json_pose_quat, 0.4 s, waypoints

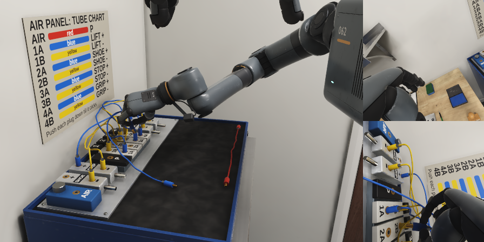R 621 -248 107, 46 -47 -75, 86 44 25, 0, tips 17 35 108, 25 56 109, 6 45 64, -14 43 57. L 421 331 441, 0 0 -100, -100 0 0, 96, tips 17 13 122, 29 -106 123, 6 -107 125, -18 -107 121. Base. Camera 460 652 453, 1 -94 -35, -100 -1 0
{"right": {"position": [0.621, -0.248, 0.107], "rotation": [0.344, 0.522, 0.777, -0.071], "gripper": 0.000, "thumb": [0.017, 0.035, 0.108], "index": [0.025, 0.056, 0.109], "middle": [0.006, 0.045, 0.064], "ring": [-0.014, 0.043, 0.057]}, "left": {"position": [0.421, 0.331, 0.441], "rotation": [0.000, -0.707, 0.707, -0.001], "gripper": 0.096, "thumb": [0.017, 0.013, 0.122], "index": [0.029, -0.106, 0.123], "middle": [0.006, -0.107, 0.125], "ring": [-0.018, -0.107, 0.121]}, "base": [0.000, 0.000, 0.000]}

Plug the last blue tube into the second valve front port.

{"right": {"position": [0.624, -0.253, 0.077], "rotation": [0.401, 0.609, 0.672, -0.130], "thumb": [0.019, 0.043, 0.104], "index": [0.024, 0.049, 0.105]}}
